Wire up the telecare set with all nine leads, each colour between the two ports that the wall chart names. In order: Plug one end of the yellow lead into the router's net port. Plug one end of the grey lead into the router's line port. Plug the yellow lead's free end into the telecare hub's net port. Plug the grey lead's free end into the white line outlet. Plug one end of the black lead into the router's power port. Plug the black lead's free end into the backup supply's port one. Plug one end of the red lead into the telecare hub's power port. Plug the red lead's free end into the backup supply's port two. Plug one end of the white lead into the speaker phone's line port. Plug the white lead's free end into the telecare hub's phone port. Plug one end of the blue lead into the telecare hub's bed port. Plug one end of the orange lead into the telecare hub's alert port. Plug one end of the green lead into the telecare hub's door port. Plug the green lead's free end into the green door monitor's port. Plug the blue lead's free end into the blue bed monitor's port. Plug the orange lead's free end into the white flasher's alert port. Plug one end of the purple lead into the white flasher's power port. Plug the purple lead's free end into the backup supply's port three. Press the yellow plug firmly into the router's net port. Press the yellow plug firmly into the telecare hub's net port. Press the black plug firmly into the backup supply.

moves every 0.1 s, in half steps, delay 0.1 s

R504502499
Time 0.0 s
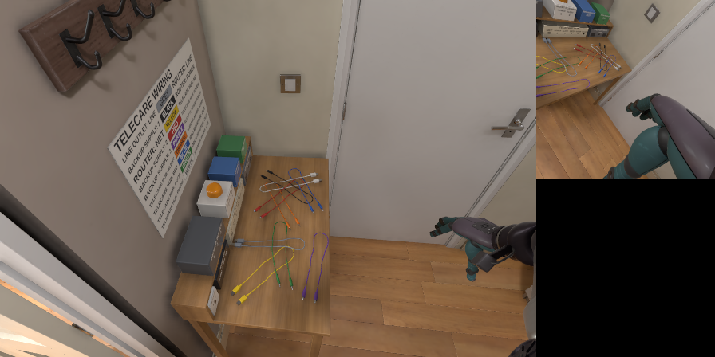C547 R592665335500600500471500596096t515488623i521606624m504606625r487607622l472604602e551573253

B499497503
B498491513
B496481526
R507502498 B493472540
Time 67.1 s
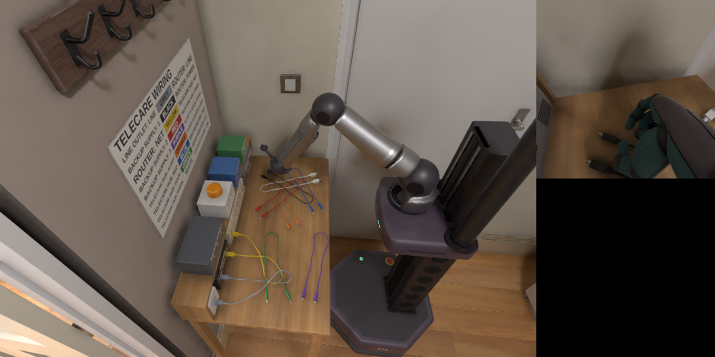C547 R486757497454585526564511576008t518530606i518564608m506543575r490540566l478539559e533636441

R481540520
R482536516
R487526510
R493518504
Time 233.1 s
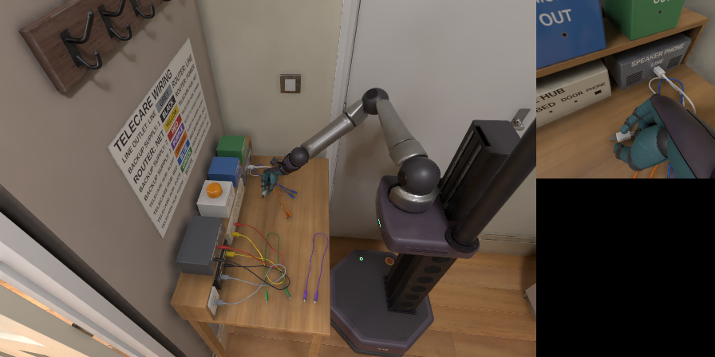C547 R477755466468583454439519577006t515531624i516562625m506543574r490540566l478539559e585665493

R497496506499470501500
R495494509500470500500e474464484
R492494509501470501500e510526510
R493496507500468500500
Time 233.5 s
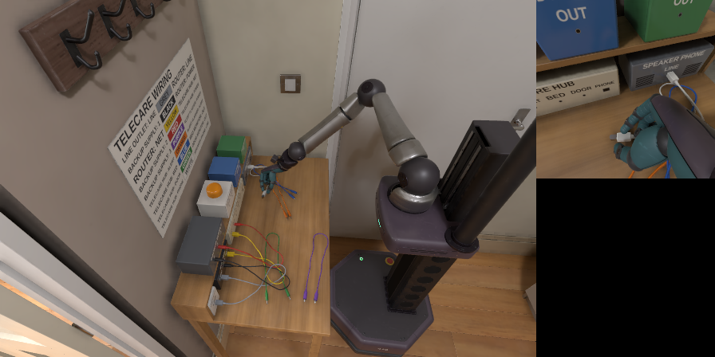C547 R476755466477582448426520564007t515531624i516562625m506543574r490540566l479539559e579653489

R496498504499466499500
R496498504499466499500e544618526
R497496503499468499500
hold
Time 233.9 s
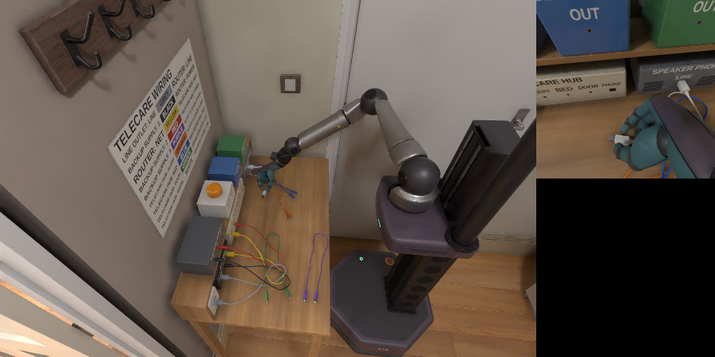C547 R475755468488582444415521549007t515531624i516562625m506543574r490540566l479539559e585668493

R500498500500488500500
R501498499
hold
hold
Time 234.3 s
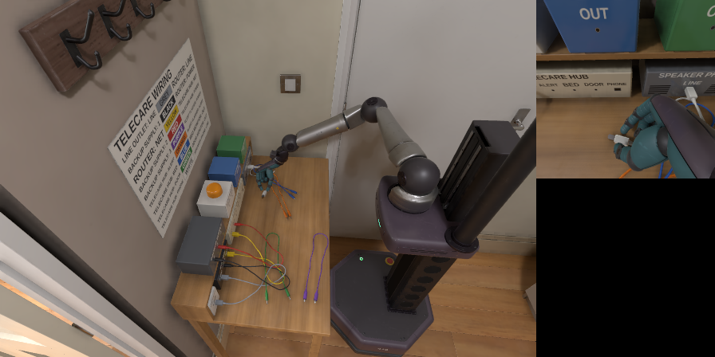C547 R475754468494582443411521541007t515531624i516562625m506543574r490540566l479539559e587676494

R485508507494496489500
R471516513491492478500
R469524512488490472500
R483522503488494475500
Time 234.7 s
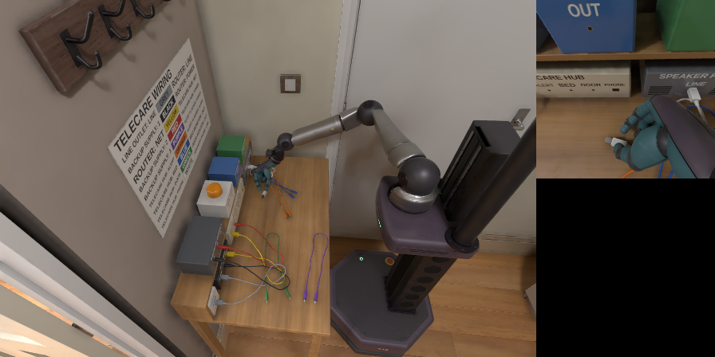C547 R472756470501580440412529537007t515531624i516562625m506543574r490540566l479539559e583679494

R496518499493498485500
R503512497497500492500
R501508499
R501506499
